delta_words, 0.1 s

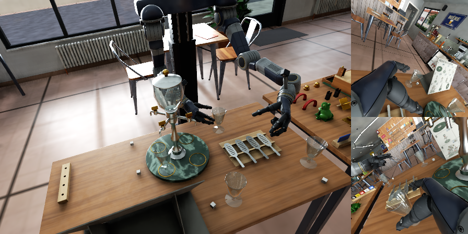R 113 654 858, 93 37 -5, -5 0 -100, 96, tips 15 -10 124, 24 105 125, 6 104 126, -10 40 66, -21 39 59. L 284 541 628, -89 37 -25, -27 0 96, 96, tips 15 12 123, 24 -105 125, 6 -107 125, -10 -40 66, -21 -39 60. Base. Camera 765, -6 61 79, 99 10 0

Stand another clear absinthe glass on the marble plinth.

R right 19 down 3 near 1t500500500i500501500m500500500r500500500l501500500 L right 0t500500500i499499500m500500500r500500500l500500500 B500500500
